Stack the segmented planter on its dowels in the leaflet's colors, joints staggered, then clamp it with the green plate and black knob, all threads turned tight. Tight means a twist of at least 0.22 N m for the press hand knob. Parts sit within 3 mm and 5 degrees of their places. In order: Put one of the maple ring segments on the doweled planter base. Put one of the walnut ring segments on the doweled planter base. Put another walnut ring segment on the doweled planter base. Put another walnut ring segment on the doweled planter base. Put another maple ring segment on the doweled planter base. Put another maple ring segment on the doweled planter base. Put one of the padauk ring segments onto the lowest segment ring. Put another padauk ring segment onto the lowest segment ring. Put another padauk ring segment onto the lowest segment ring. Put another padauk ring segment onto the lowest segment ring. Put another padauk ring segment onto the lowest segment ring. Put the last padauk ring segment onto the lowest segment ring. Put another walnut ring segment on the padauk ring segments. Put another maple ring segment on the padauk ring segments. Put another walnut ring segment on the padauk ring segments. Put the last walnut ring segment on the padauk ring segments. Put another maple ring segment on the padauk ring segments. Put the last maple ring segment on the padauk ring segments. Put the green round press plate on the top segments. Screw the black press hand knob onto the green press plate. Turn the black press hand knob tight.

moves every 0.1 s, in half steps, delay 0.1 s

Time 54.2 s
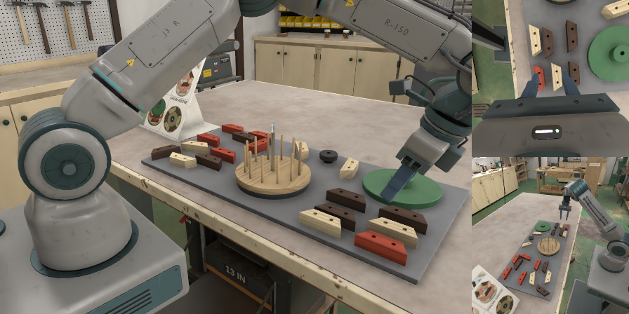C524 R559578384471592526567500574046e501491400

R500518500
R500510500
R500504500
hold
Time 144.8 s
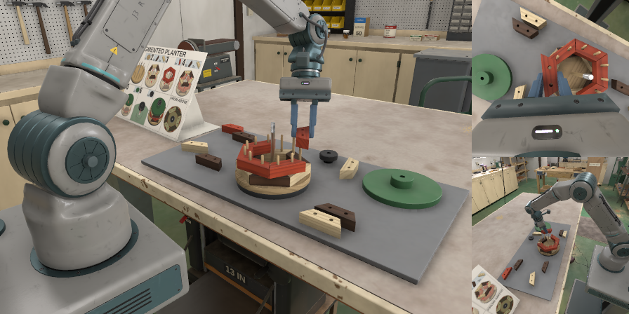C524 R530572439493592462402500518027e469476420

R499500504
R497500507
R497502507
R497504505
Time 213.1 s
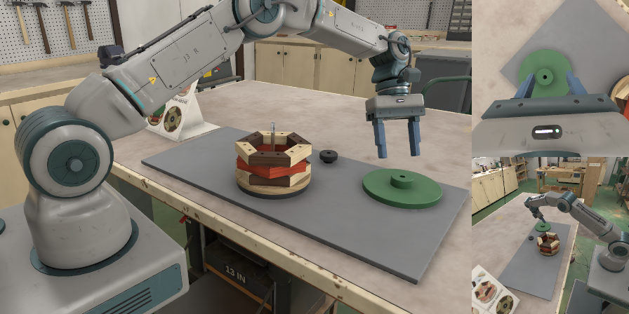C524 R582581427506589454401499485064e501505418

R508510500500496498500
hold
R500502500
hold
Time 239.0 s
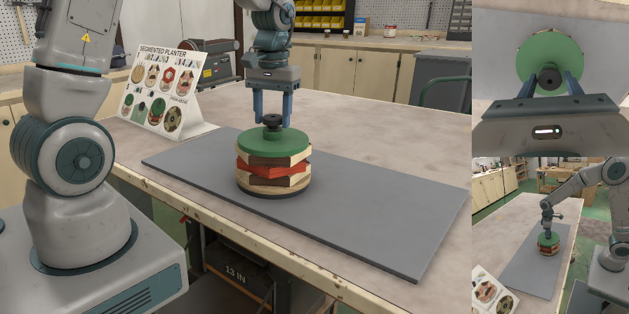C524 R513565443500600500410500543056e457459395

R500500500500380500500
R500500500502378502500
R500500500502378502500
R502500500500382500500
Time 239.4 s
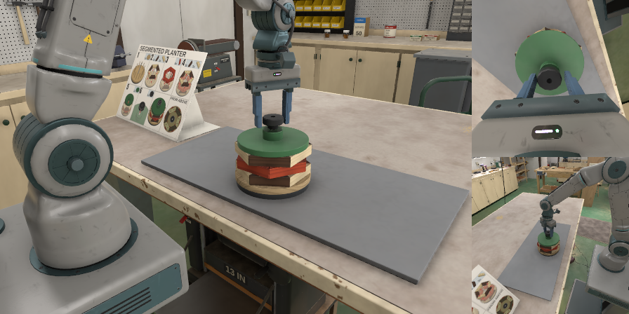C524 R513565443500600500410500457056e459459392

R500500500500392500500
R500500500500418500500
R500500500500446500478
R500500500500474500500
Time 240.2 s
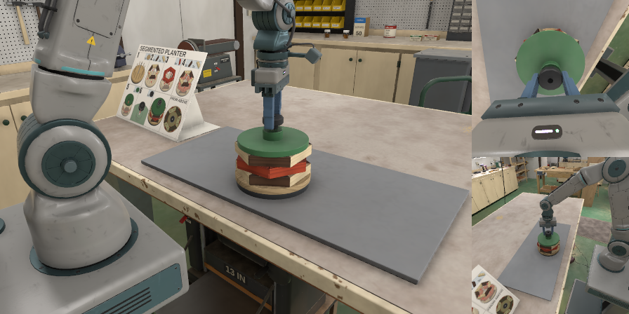C524 R513565443500600500464500407045e462459390

R500500498500554500500
R500500498500586500500
R500500498500610500500
R500500498500622500500
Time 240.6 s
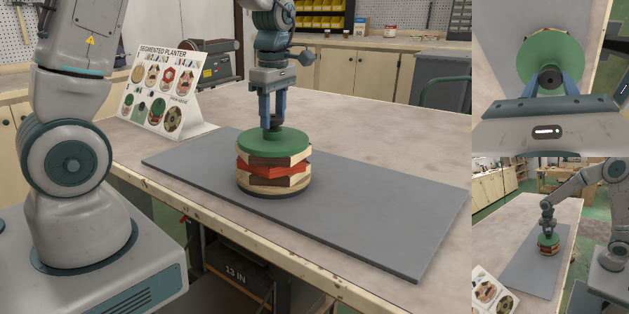C524 R514565443500600500426500432045e461459391

R498500498500622500500
R498500498498622500500
R498500498498624500500
R497500497498624500500
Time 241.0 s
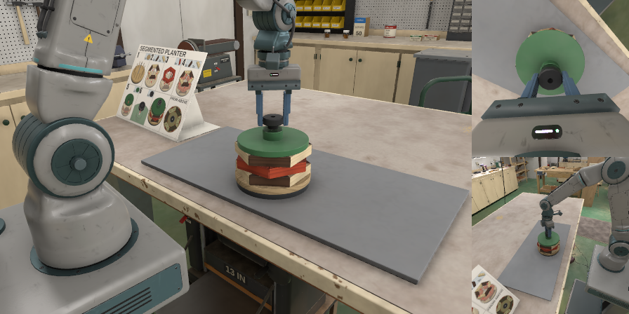C524 R514565443500600500401500514045e459459393

R497500497498622500500
R497500497498622500500
R497500497498624500500
R497500497498624500500e484502520
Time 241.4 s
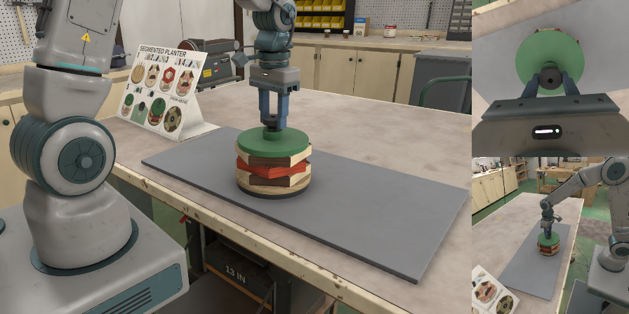C524 R514565443500600501448499585045e456459396

R495500497498624500500
R495500497498622500500
R496500499498622502500
R496500499498624502500
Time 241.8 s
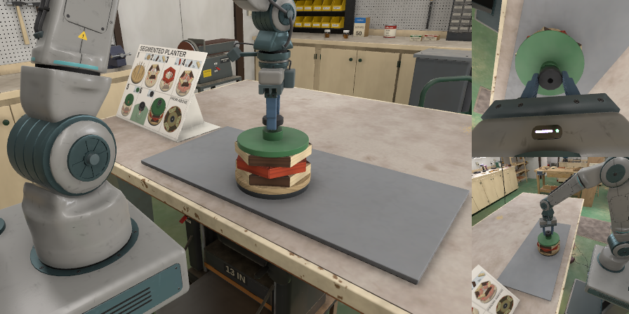C524 R514565443501600501533499594045e453459399

R496500499498624502500
R496500499498624502500
R496500499498616502500
R496500499498596502500
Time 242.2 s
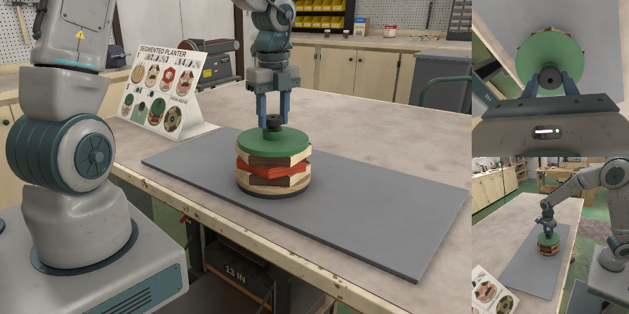C524 R514565443501600501594499534045e451459402

R496500501498568502500
R496500501498536502500
hold
hold
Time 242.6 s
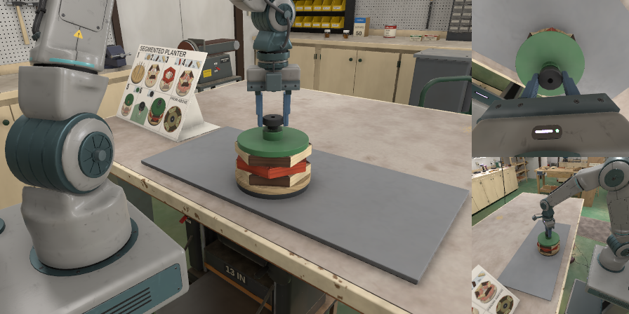C524 R514565443501600500600499494045e449460404

R500500500500500500500
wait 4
R498500500500500500511
R498500500500500502500
hold
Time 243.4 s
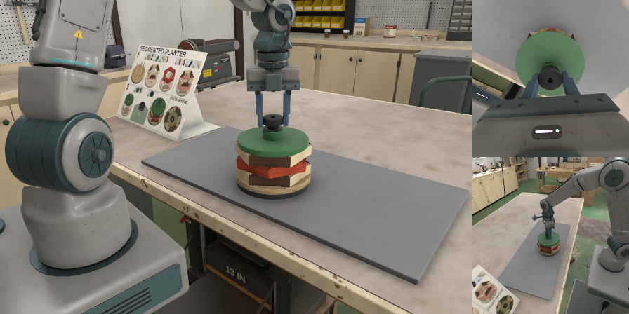C524 R514565443501600500600499494047e449460404

R500500500498502502500
R500500500498494500500
R500500500500476500500
R500500500500450500500
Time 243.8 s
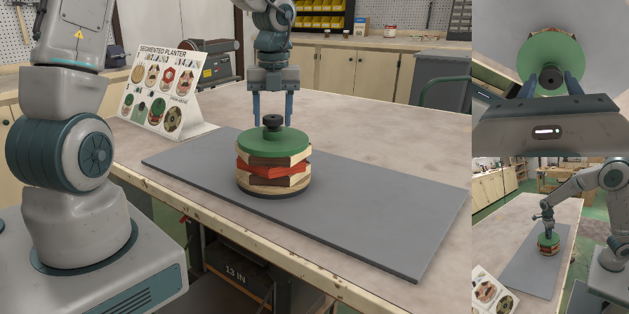C524 R513565443500600500600500495056e449460405

R500500498500418502500
R500500500500394502500
R500500500502382500500
R500500500502380500500
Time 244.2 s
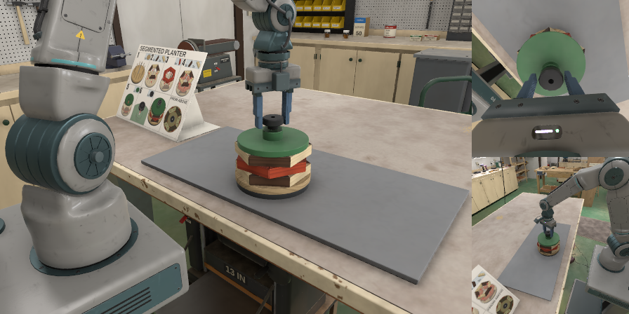C524 R513565443500600500588500548056e451460402

R500500498500380502500
R502500500500378502500
R502500500500378500500
R500498500502380500500
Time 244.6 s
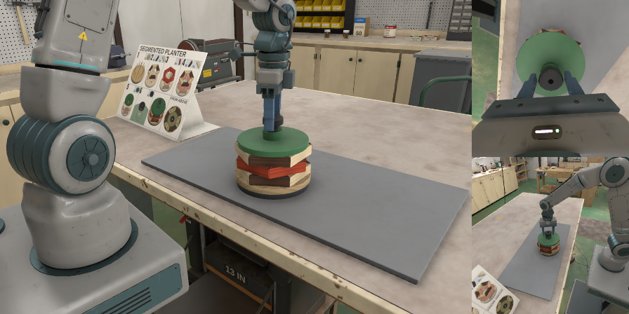C524 R514565443500600500519500598056e454459399

R500498500500380500500
R500500500500378500500
R500502502500378502500
R500500500500378502500
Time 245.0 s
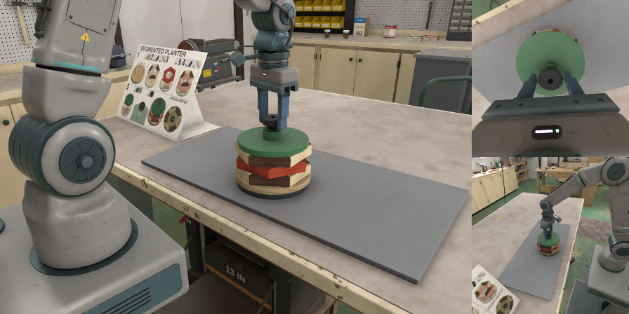C524 R514565443500600500436500577056e456459396

R500500500500380500500
R500500500502380500500
R500500500502378502500
R500500500500380500500
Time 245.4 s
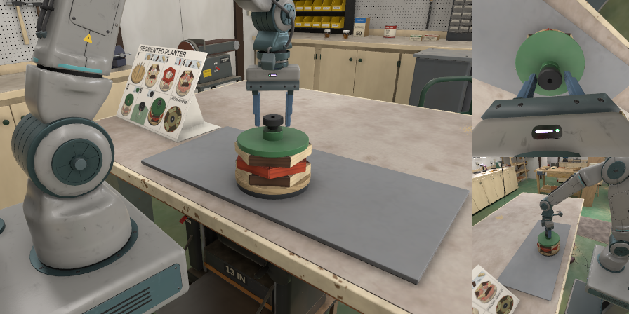C524 R513565443500600500400500500056e459459393

R500500500500384500500
R498500500500398500500
R500500500500426500500
R500500500500456500478
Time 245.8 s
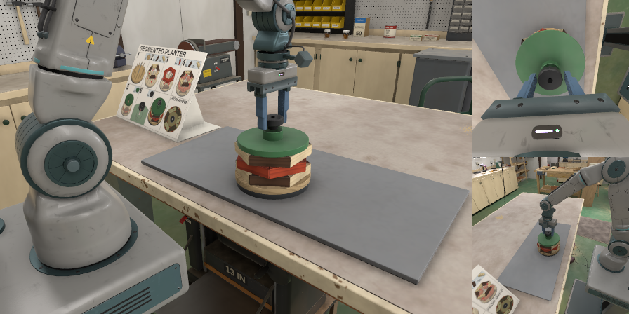C524 R513565443500600500432500427056e461459391

R500500500500480500500
hold
hold
R500500500500512500500
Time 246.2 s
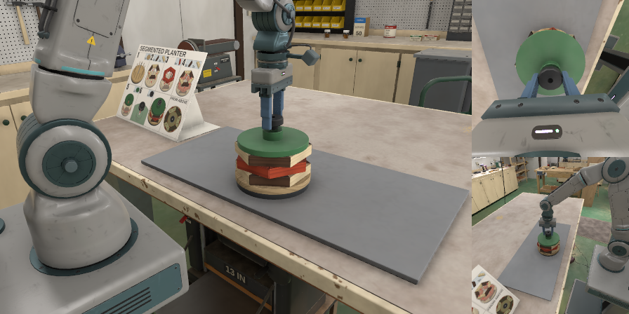C524 R513565443500600500449500414046e462459390

R500500500500534500500
R502500500500564500500
R502500500500594500500
R500500498500614500500
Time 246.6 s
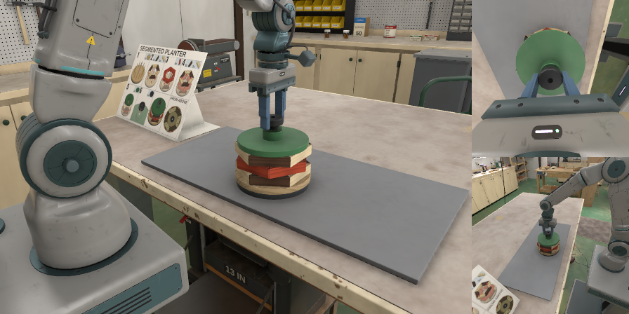C524 R513565443500600500430500429046e461459391

R500500498500620500500
R500500498500620500500
R500500498498622500500
R500500498498622500500
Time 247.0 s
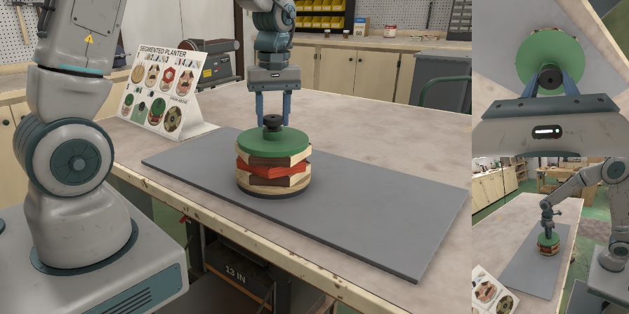C524 R514565443500600500400500505046e459459393

R499500496498622498500
R497500497498622500500
R497500497498622500500
R497500497498620500500
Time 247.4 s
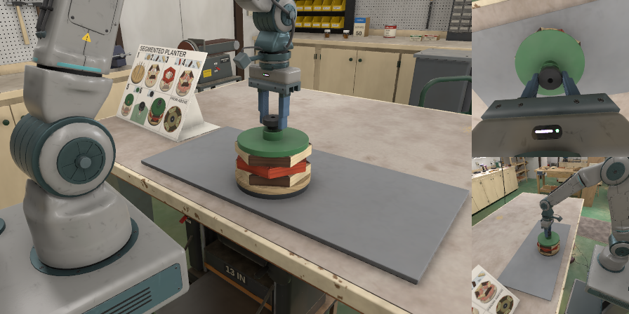C524 R514565443500600501441499581046e457459396

R496500499496620501500
R496500499496622501500e484502522
R496500499496622501500
R496500499496620501500
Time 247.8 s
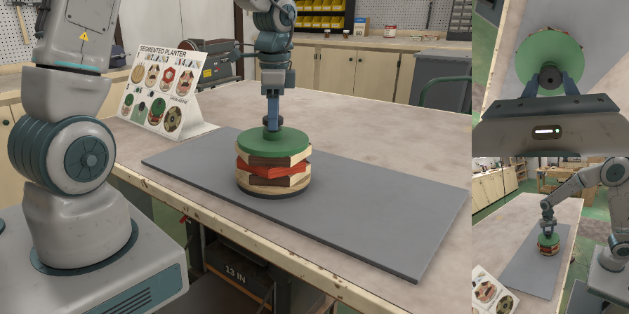C524 R514565443500600501525499597046e454459399

R496500499496620501500
R496500501497622503500
R496500501497622503500
R496500501498610502500
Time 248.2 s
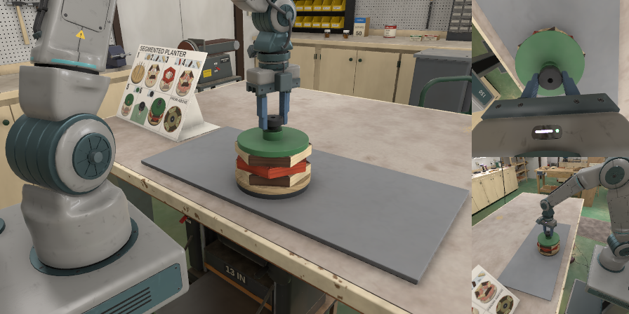C524 R514565443501600501591499542045e451459402

R496500501498586502500
R498500502498556502500
R498500502498526502500
hold
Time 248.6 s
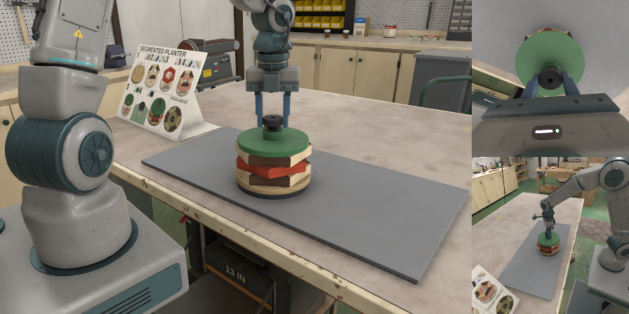C524 R514566443501600501598499480045e449460405

hold
R498500502498500502511
hold
R498500500500498502500
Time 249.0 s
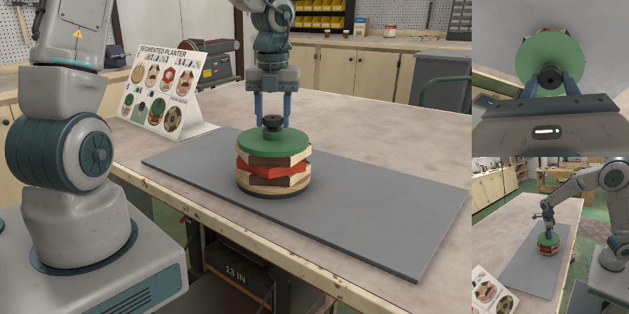C524 R514566443501600500597499476057e449460405

R500500498500484502500
R500500498500464502500
R500500500500432500500
R500500500500404500500
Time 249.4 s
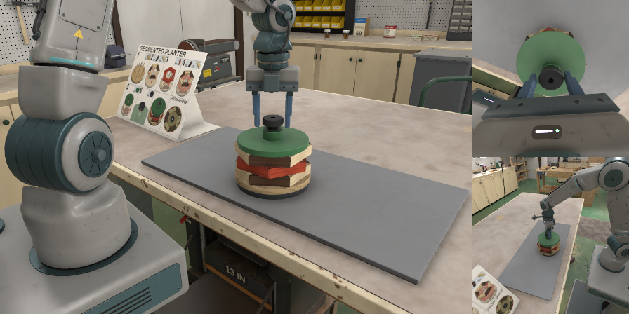C524 R513566443500600500599500488056e449460405

R502498500500386500500
R502500500500380502500
R500500500500380502500
R500500500500380500500
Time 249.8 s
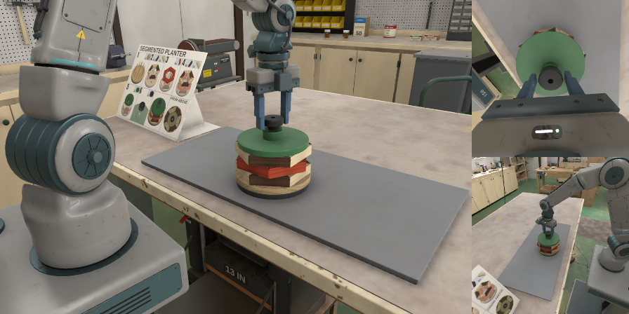C524 R514566443500600500579500561056e452459402

R500500500502378500500
R500500500500378502500
R500500500500380502500
R500500500500380500500
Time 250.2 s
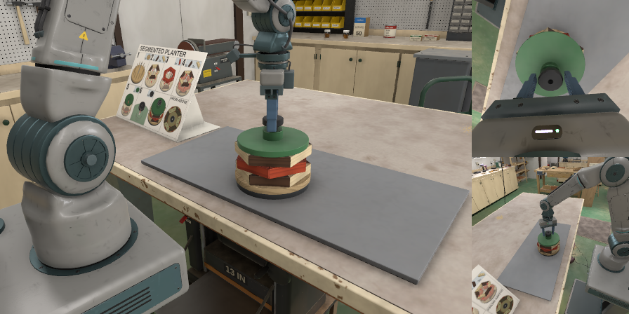C524 R513566443500600500503500600056e455459398

R500500500502378500500
R500498500500378502500
R502500500500378502500
R500500500500380500500
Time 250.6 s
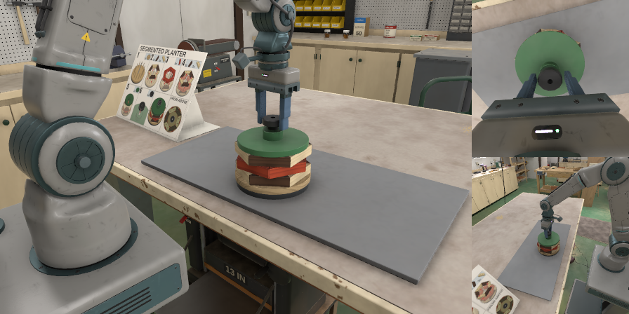C524 R513565443500600500425500566056e457459396

R500500500502380500500
R500498500502380500500
R500500500500380500500
R500500500500386500500
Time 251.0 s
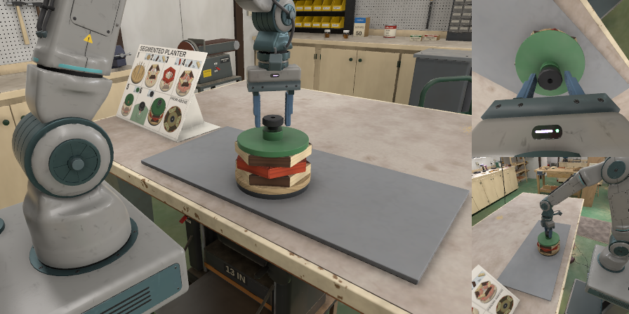C524 R514565443500600500401500485056e460459393

R500500500500412500500
R500500500500442500478
R500500500500470500500
hold
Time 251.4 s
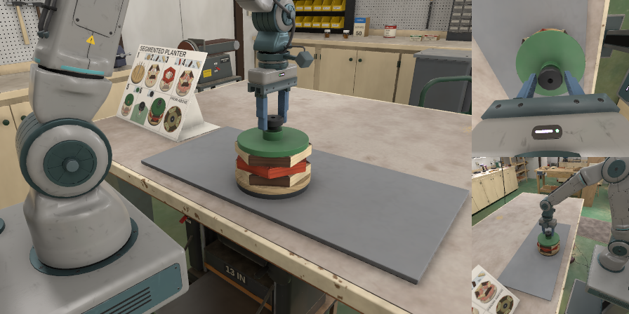C524 R514565443500600500431500428046e461459391

hold
R500500500500502500500
R500500500500522500500
R500500500500548500500
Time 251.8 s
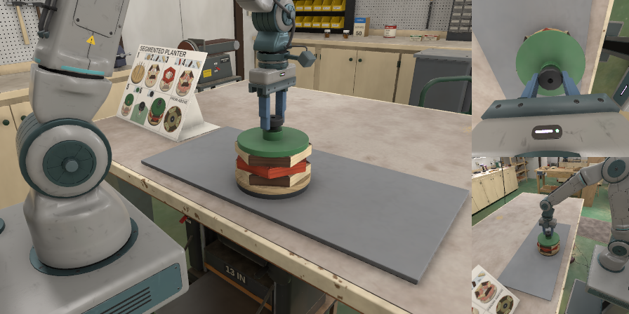C524 R514565443500600500433500426045e461459391

R500500500500580500500
R500500500500606500500
R500500498500618500500
R500500498500620500500
